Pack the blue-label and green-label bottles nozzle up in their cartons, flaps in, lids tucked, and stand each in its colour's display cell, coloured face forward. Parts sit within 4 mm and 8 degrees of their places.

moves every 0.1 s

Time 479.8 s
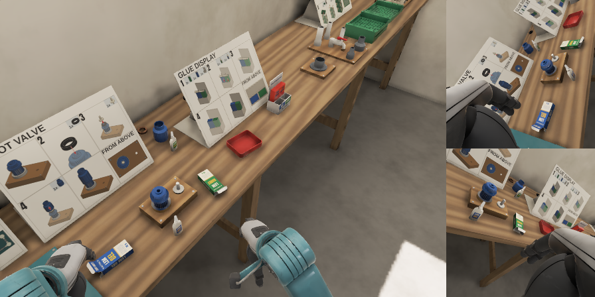C546 R518675333500600500478500598096t515488623i521606624m504606625e563680282 L440651306500600500522500402096t515512623i521394624m504394625e390643257

hold
Rm500498500
Ri498500500m500481499
Ri496500500m500456485
Ri495500500m501446462
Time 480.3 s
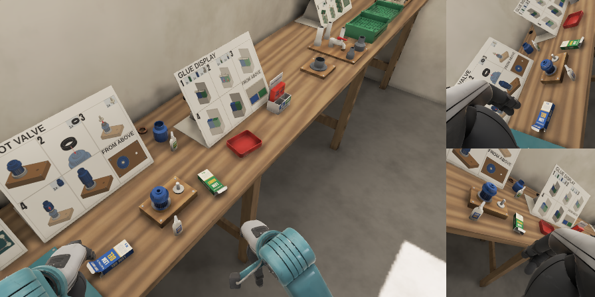C546 R518675333500600500478500598085t515488623i518605624m504571616e563680282 L440651306500600500522500402096t515512623i521394624m504394625e390643257

Rm502461457
Ri498500500m502484470
Rm501496488
Rm500499493
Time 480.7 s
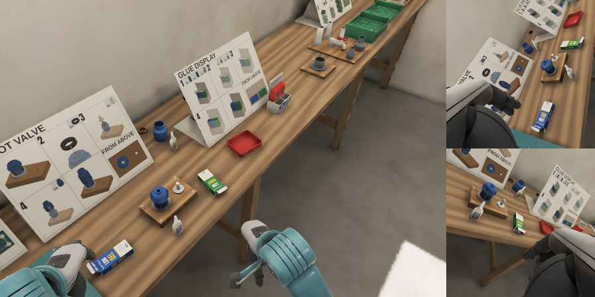C546 R518675333500600500478500598072t515488623i516605624m506544578e563680282 L440651306500600500522500402096t515512623i521394624m504394625e390643257

Ri500499500
R490500509500496500500t500506501i500494501m500500497e503494510
R474500522501490501500t500511501i500489501e507485525
R463501531501485501500t500512501i500486501e509477535
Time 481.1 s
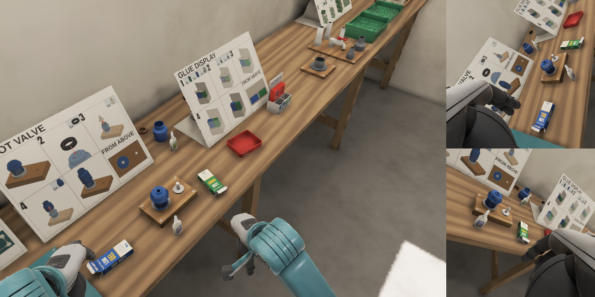C546 R511675339500600501469499595058t515496624i516596625m506544575e564677287 L440651306500600500522500402096t515512623i521394624m504394625e390643257

R460502533501484501500t500513500i500486500e507473537
R460502534501484502500t500512500i500487500e505470535
R460502534502484503500t500513500i500488500e502467533
R460502534502484503500t500513500i500488500e493469527
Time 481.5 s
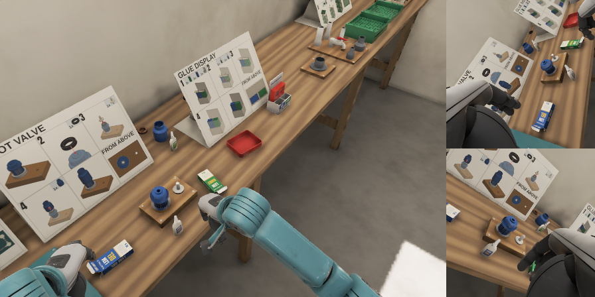C546 R493676354499600502448497585035t515512624i516579625m506544575e565664302 L440651306500600500522500402096t515512623i521394624m504394625e390643257

R461502534502484502500t500511500i500488500
R460502533502484502500t500509500i500495500
R459502532502484502500t500509500i500496500
R462508529502486502500t500502499i500495499
